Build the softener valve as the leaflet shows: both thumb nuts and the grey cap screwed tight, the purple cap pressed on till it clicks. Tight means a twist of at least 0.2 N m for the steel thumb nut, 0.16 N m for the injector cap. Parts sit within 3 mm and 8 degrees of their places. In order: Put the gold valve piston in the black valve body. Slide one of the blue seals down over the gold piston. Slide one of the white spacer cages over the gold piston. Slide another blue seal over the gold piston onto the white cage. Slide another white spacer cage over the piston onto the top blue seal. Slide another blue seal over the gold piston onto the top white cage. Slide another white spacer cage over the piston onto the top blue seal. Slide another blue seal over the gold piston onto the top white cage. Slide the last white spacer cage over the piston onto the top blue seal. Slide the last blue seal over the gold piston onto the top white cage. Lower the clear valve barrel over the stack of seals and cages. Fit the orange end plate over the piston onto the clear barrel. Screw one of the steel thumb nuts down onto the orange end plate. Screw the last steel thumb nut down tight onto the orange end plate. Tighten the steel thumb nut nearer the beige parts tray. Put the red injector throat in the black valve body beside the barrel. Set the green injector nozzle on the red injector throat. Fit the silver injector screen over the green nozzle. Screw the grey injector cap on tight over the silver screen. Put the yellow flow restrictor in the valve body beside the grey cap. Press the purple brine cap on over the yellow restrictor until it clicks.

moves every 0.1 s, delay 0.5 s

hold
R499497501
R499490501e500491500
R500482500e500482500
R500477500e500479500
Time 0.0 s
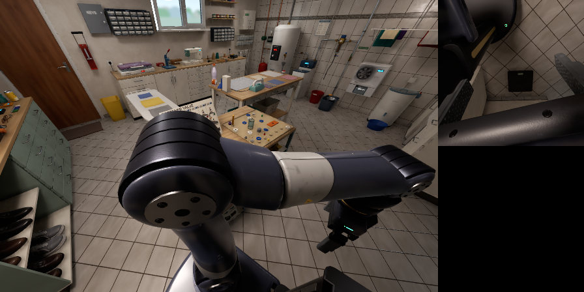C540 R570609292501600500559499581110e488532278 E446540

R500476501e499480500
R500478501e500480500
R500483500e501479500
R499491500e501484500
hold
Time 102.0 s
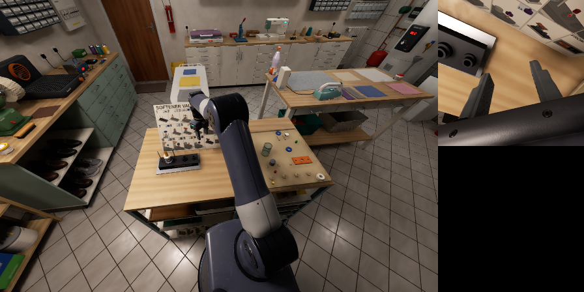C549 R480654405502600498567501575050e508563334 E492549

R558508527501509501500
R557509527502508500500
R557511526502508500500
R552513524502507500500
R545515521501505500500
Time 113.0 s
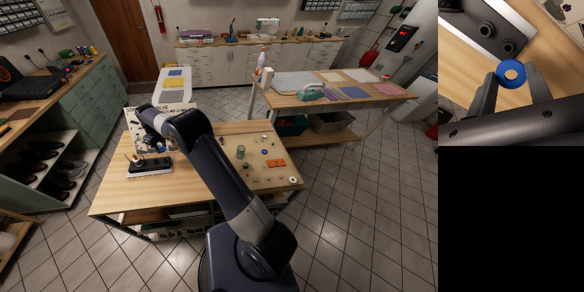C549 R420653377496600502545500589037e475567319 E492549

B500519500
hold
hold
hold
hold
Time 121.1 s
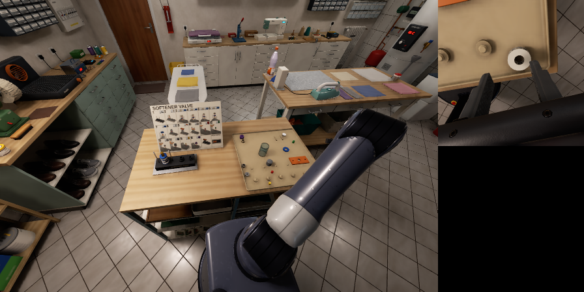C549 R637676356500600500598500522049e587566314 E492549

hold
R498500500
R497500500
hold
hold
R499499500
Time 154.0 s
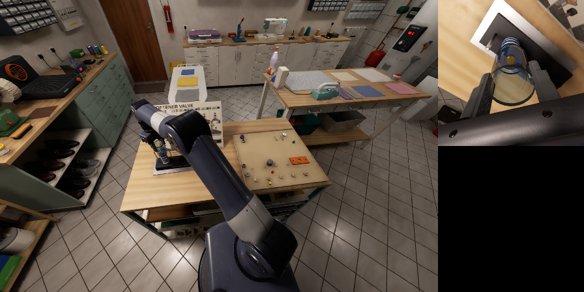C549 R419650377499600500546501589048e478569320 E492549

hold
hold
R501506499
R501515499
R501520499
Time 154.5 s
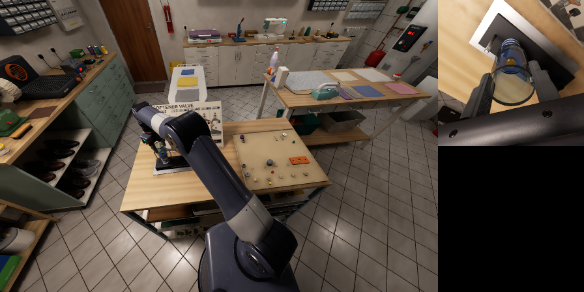C549 R419652377499600500546501589048e478569320 E492549

R501522499
R501523499
R501521499
R501518499
R501513499
R501506499
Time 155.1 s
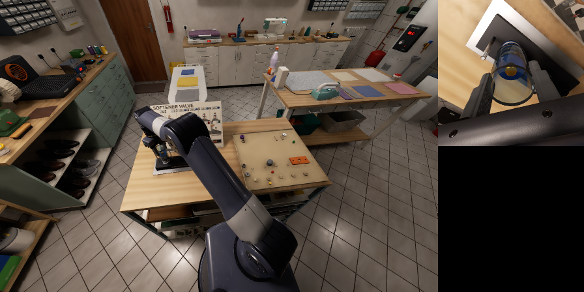C549 R419660377499600500546501589048e476572321 E492549

hold
hold
R501500499500500500516
hold
hold
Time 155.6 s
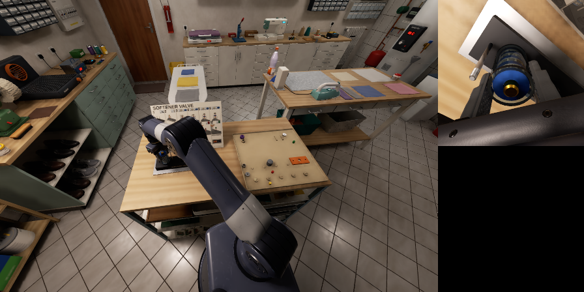C549 R419669377499600500546501589048e475576323 E492549

hold
R501493500
R501483500
R503471499
R505462499
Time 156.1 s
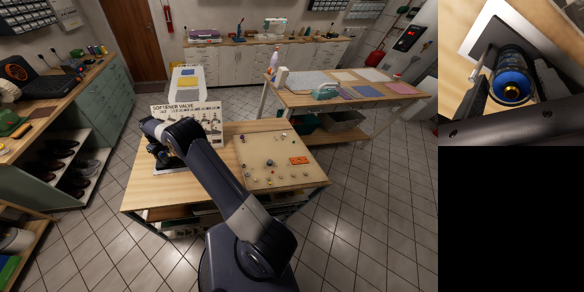C549 R419669377499600500546501589064e475576323 E492549

R515462500
R531468501500499500500
R547479501500498500500
R559490501500497500500
R565498501500496500500
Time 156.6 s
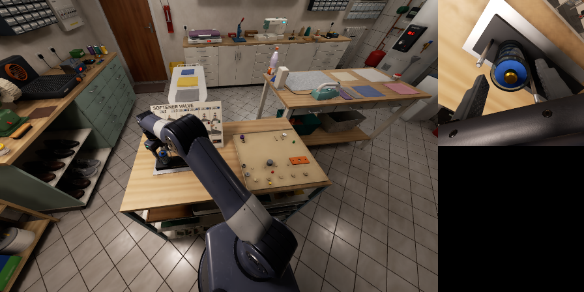C549 R420658377499600500546501589064e477571321 E492549

R566502502500495500500
R566505502500495500500
R567506502499495499500
R565506501500494499500
R567506501500494499500
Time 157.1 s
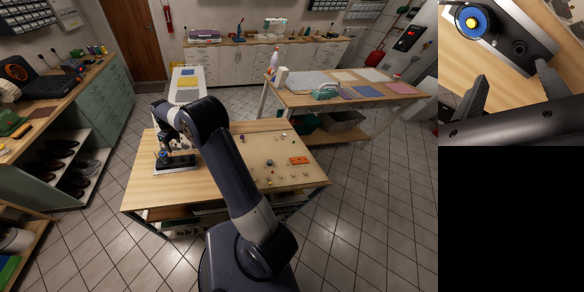C549 R446649378499600500542500591064e493554317 E492549

R566506502500494500500
R565506502500494500500
R566506502500494499500
R566506502500493499500
R565507502500493500500
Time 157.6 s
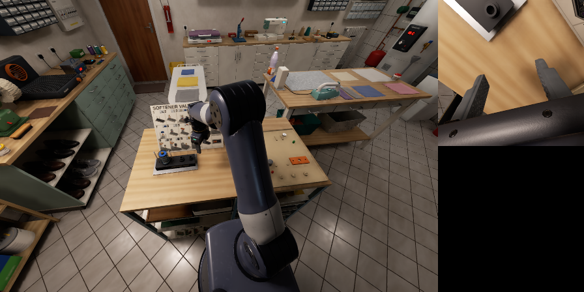C549 R482653379499600500532500595064e510546315 E492549

R565506503500493500500
R566506502500493499500
R566507502500493499500
R565507502500494499500
R565507503500494500500
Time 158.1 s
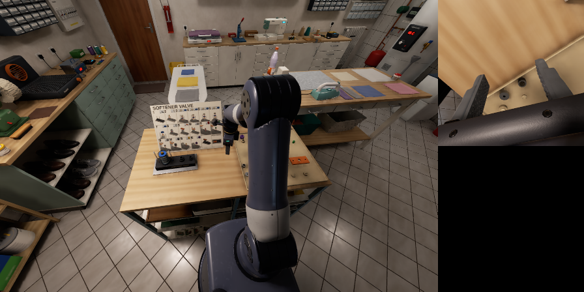C549 R518657381499600500519500598064e526544316 E492549

R565506503501494500500
R565506502501494499500
R564506502500494499500
R565507503500494499500
R565507503500495499500
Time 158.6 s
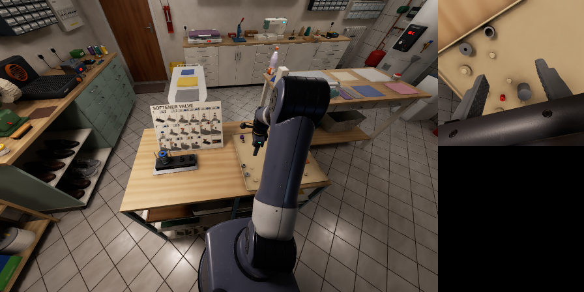C549 R554660382499600500507501600064e542547320 E492549

R564507503500495500500
R563510503501495500500
R561513502501496499500
R551516501500497499500
R538519501
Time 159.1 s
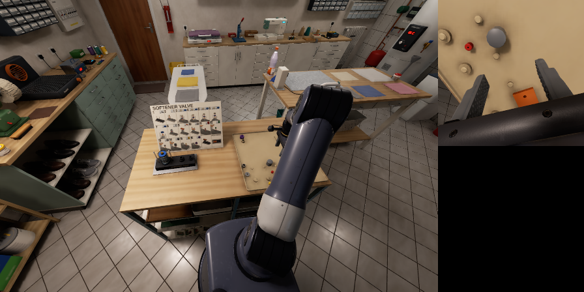C549 R590664384500600500496500600064e560555323 E492549

R524519501
R511517501
R502511500501499499500
R499505499
R499500499500500500500
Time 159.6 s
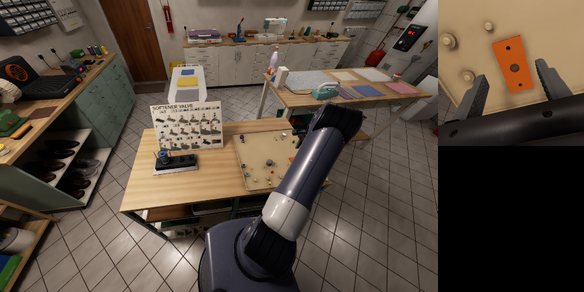C549 R619672385499600500489500599064e576570327 E492549

hold
hold
R500508499
R501517499
R501522499
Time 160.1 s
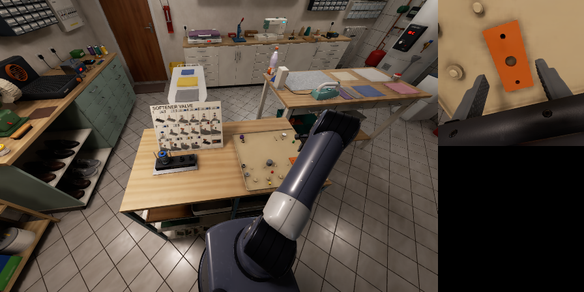C549 R623678385500600500488500599064e579574328 E492549

R501522499
R500517499
R500511499
R500505500
hold
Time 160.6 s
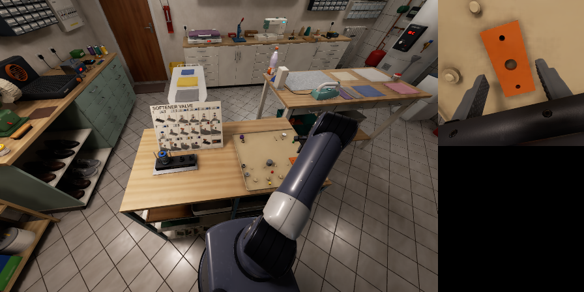C549 R623684385500600500488500599064e580578330 E492549

R499499499
hold
R499499499500500500479
hold
hold
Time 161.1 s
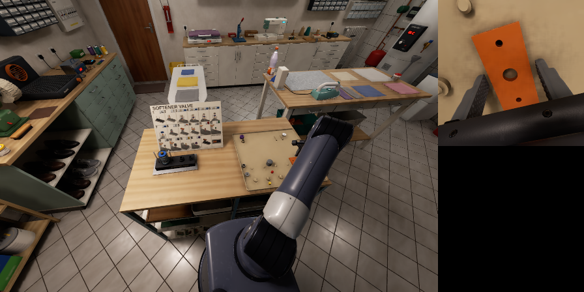C549 R623690385500600500488500599064e582581331 E492549

hold
R500497500
R500489500
R498478499
R491468498
R481462498
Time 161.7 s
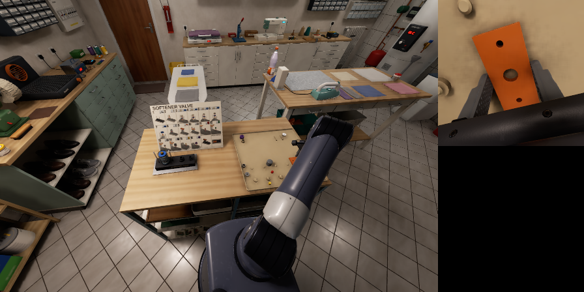C549 R623690385500600500488500599051e581581331 E492549

R464465498
R450471498
R441478497500499500500
R438484496
R437488496
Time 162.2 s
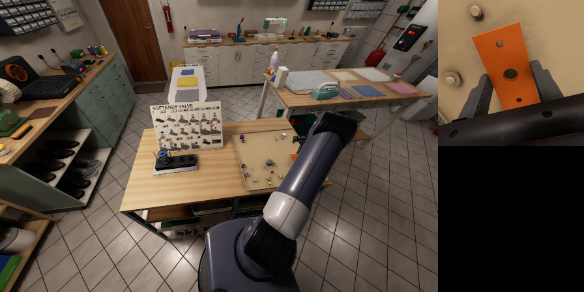C549 R619678385500600500488500599051e577572328 E492549

R437490497
R437490497
R437490496
R436490496
R437490497
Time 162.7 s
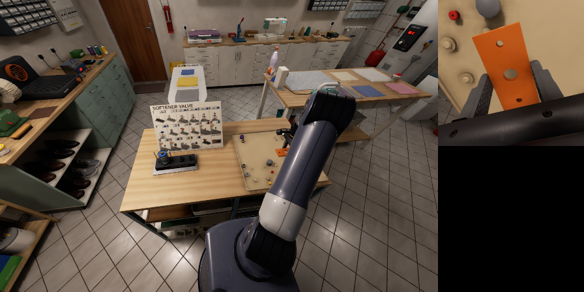C549 R588667384500600500487500599051e559555324 E492549

R437490497
R437490497500499500500
R437490497
R438490497
R437490497
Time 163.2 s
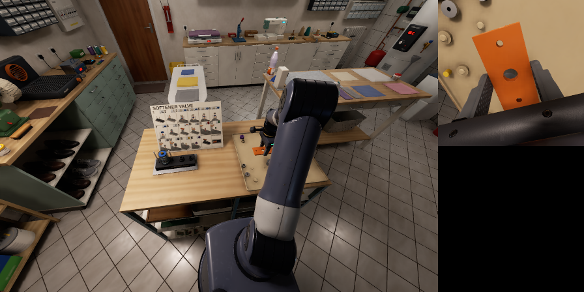C549 R553662382500600500487500599051e541547320 E492549

R437490497
R438490497
R439490498500499501500
R438490498
R437490498
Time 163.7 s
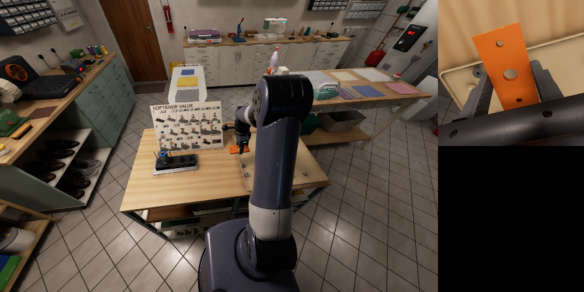C549 R518657381500600500486500599051e525544316 E492549

R437490497
R437490497
R439491497
R438490497
R439491497
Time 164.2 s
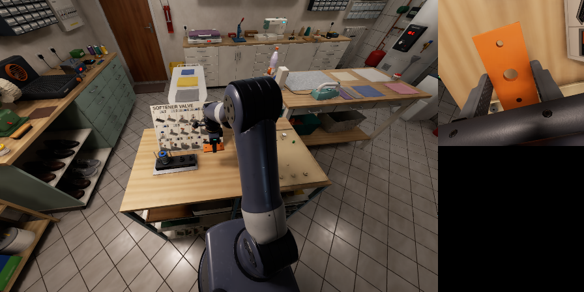C549 R483652380500600500486500599051e511545315 E492549

R438492497
R441495498500499501500
R445499498
R457507498
R468513498
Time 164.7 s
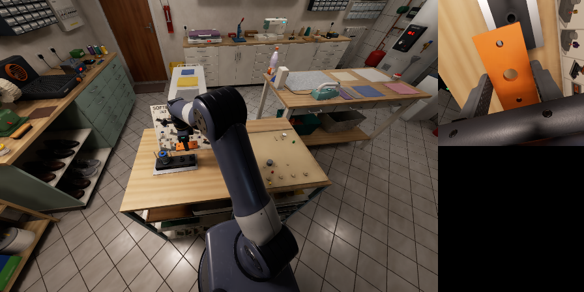C549 R448647378500600500486500599051e494553316 E492549

R484514499
R495513499
R501507499
hold
hold
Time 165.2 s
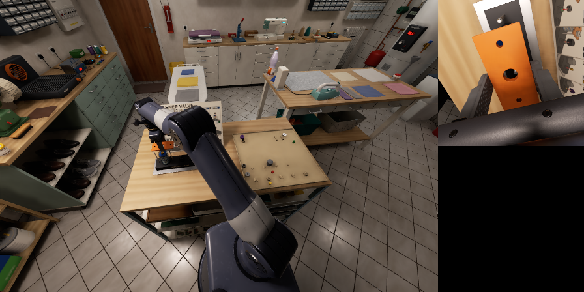C549 R421649377500600499485501599051e479567319 E492549

hold
R501501500
R500503500500501500500
R501504500
R501503499
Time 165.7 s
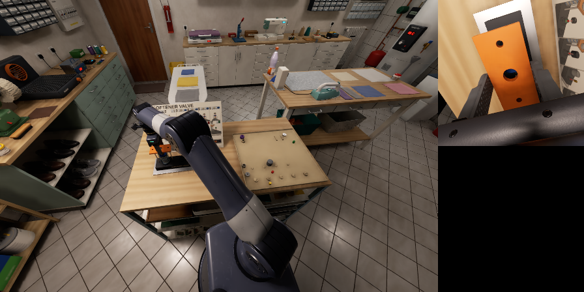C549 R420653377499600500485500599051e478569320 E492549

R501504499
R501504499
R502504499
R502505499
R501505499
R501504499
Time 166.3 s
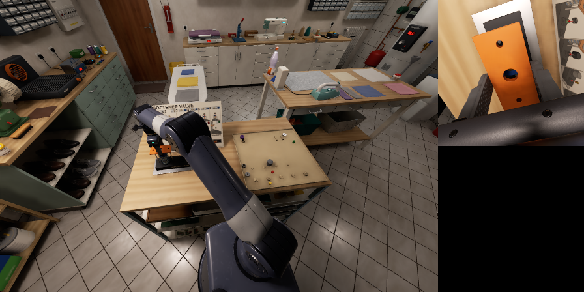C549 R420655377499600500486500599051e477570321 E492549

R501504499
R501504499
R501504499
R501503499
hold
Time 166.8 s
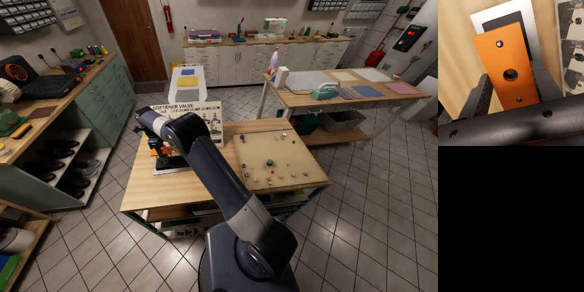C549 R420658377499600499486500599051e477571321 E492549

hold
hold
R501499500500500500514
R501499500500500500510
hold
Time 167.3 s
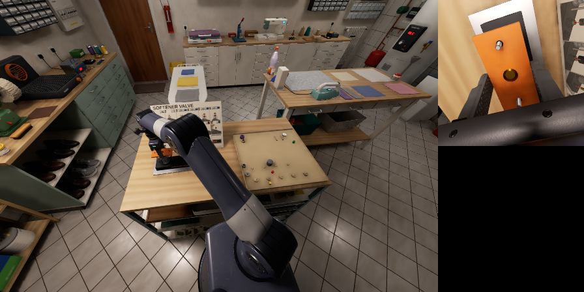C549 R420661377499600499486500599051e476572321 E492549

hold
R502494498
R504485498
R512478498
R525477496
R539482493
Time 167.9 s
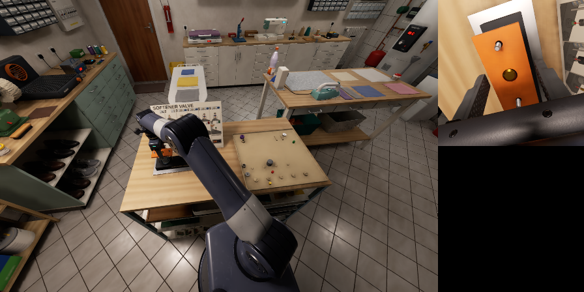C549 R419661377499600499486500599061e476573322 E492549

R552491491500499500500
R560500491
R563506490500499500500
R561509490
R561510490500499499500
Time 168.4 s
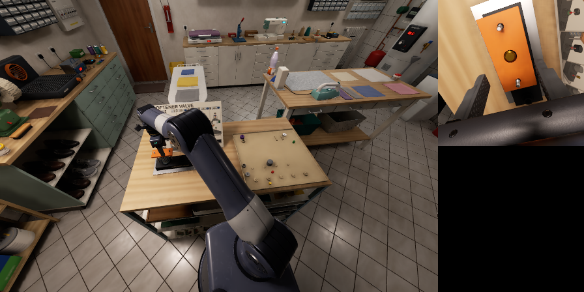C549 R427652376499600500486500599061e484562318 E492549

R561510490500498499500
R561510490
R561510490500499500500
R562511491
R562511491500498499500
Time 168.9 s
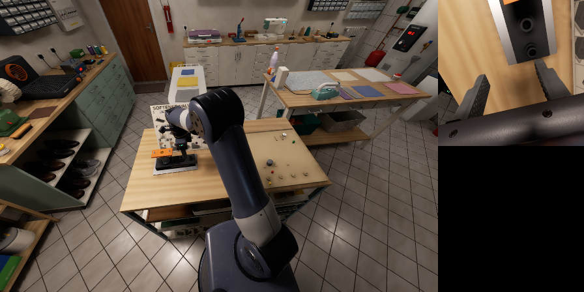C549 R459655371499600500484500599061e501548313 E492549

R560511491
R561511490500499499500
R560512490500499500500
R559514491500499500500
R555517492
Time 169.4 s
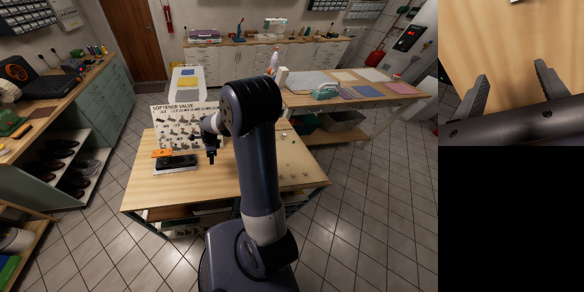C549 R493661366499600500482500598061e516542311 E492549

R544519494500499499500
R534522495
R521521497
R510518498
R503511499
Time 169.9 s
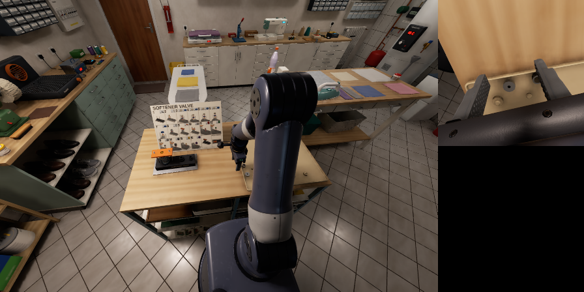C549 R526668361499600500479500598061e530541313 E492549

R500504500
hold
hold
hold
hold
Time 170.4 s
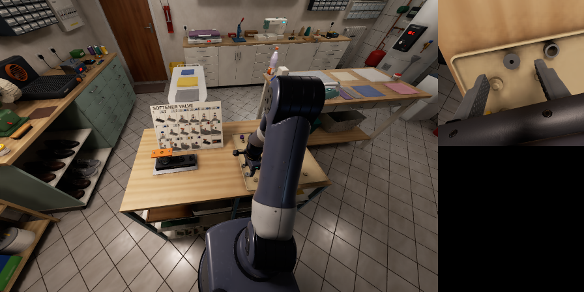C549 R539679359500600500478500598061e536546320 E492549

hold
R499500500
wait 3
R500507499500500500475
R500515499
R500518499
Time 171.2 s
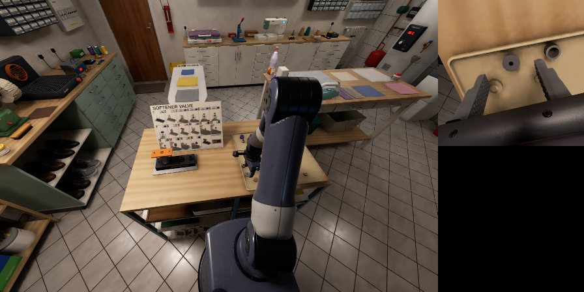C549 R538680360500600500478500598061e535546320 E492549

R500517499
R500514499
R500510500
hold
R501501500
hold
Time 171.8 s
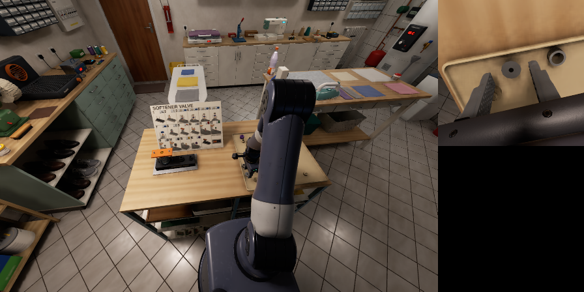C549 R538686359500600500478500598038e536551326 E492549

hold
R500499499500500500478
hold
hold
hold
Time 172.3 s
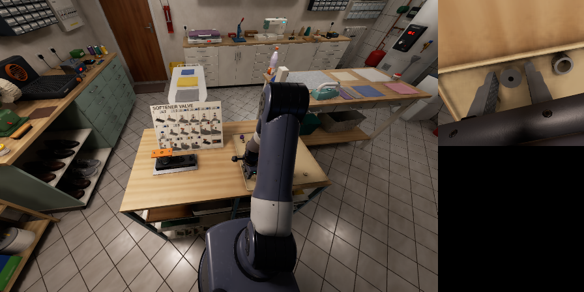C549 R538690360500600500478500598036e536553328 E492549

R500498500
R500490500
R499480500
R493470500500499500500
R485463501500497500500
